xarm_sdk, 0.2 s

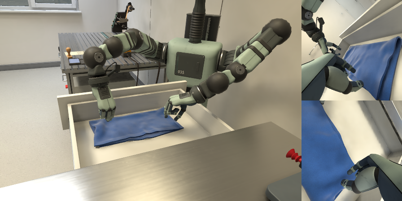R 639 -164 840, -18 -28 -94, 51 79 -33, 8, tips 13 25 104, 13 54 106, 5 37 63, -8 34 55. L 520 36 826, 8 -24 -97, -33 91 -25, 14, tips 13 -21 105, 13 -58 106, 5 -36 63, -8 -34 55. Camera 1155 200 1221, -83 -32 -45, -38 92 4
right.set_servo_cartesian([639.2, -164.0, 840.4, -160.5, -0.1, 146.9])
right.set_gripper_position(80)
right.move_thumb(13.0, 25.0, 104.4)
right.move_index(12.7, 53.6, 105.5)
right.move_middle(5.0, 36.8, 62.9)
right.move_ring(-8.2, 33.5, 55.0)
left.set_servo_cartesian([519.6, 35.7, 826.2, -165.5, -0.3, -160.4])
left.set_gripper_position(142)
left.move_thumb(12.8, -21.0, 104.8)
left.move_index(12.9, -58.0, 105.7)
left.move_middle(5.2, -36.3, 62.6)
left.move_ring(-8.2, -34.2, 55.0)

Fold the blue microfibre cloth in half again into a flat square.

right.set_servo_cartesian([626.6, -112.4, 840.2, -158.4, -0.2, 145.9])
right.set_gripper_position(84)
right.move_thumb(13.1, 24.9, 104.4)
right.move_index(12.5, 53.7, 105.5)
right.move_middle(4.9, 36.0, 62.3)
right.move_ring(-8.2, 33.4, 54.6)
left.set_servo_cartesian([519.6, 35.6, 826.2, -165.5, -0.2, -160.4])
left.move_thumb(12.9, -21.2, 104.8)
left.move_index(12.8, -57.8, 105.7)
left.move_middle(5.1, -36.2, 61.9)
left.move_ring(-8.2, -34.2, 54.2)
